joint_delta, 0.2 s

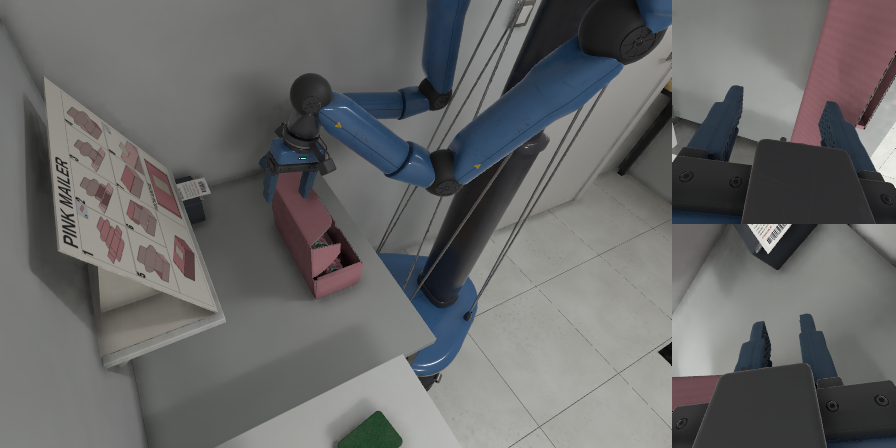R joints 12 -17 110 15 -43 18, 503 -262 143, 79 2 -61, -35 -80 -49, 30. L joints -27 25 100 -6 -114 -66, 546 0 279, 22 0 -97, -97 0 -22, 72. Torso joints 789. Base. Camera 772 572 875, -35 -56 -75, -89 45 8

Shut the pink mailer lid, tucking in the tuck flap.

R522526442575563552500 L500500499500500500500 B500500500
